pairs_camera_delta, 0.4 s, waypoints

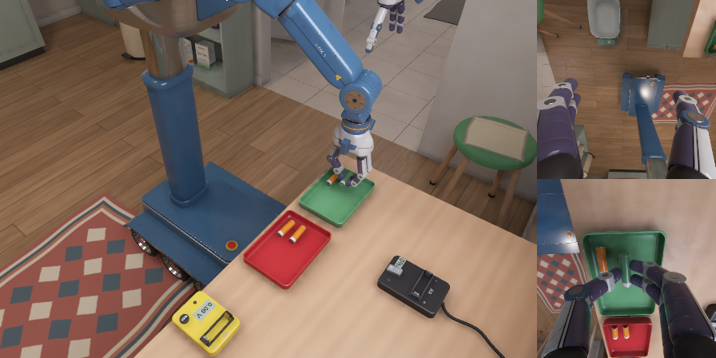R 188 -5 985, 1 72 69, 79 41 -45, 9, tips 0 -14 145, 12 11 146, -12 12 147. L 301 -373 1076, 0 72 70, -62 55 -56, 126, tips 0 75 145, 12 -74 147, -12 -74 147. Camera 730, 0 -72 -70

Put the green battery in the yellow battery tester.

R: position x=-44 y=+12 z=-62 rotation rx=+0.1 ry=-0.7 rz=+0.3 grip=-9 thumb thumb_x=+0 thumb_y=+8 thumb_z=-3 index index_x=+0 index_y=-6 index_z=-3 middle middle_x=+0 middle_y=-6 middle_z=-3 | L: position x=+0 y=+0 z=-1 rotation rx=-0.1 ry=+0.1 rz=-0.1
